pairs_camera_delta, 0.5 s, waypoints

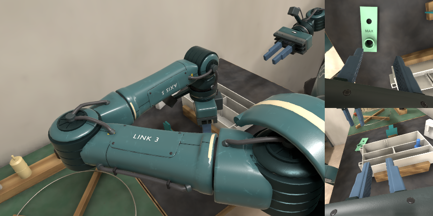R 354 -162 861, -76 64 -12, -51 -48 72, 25. L 115 60 712, 14 77 62, -4 -62 78, 52. Base. Camera 640, -15 -77 -62

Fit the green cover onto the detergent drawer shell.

R: position x=+0 y=+0 z=+0 | L: position x=+32 y=+58 z=+23 rotation rx=-1.6 ry=-8.7 rz=-7.4 | base forward=+0 left=+0 turn_left=+0.0
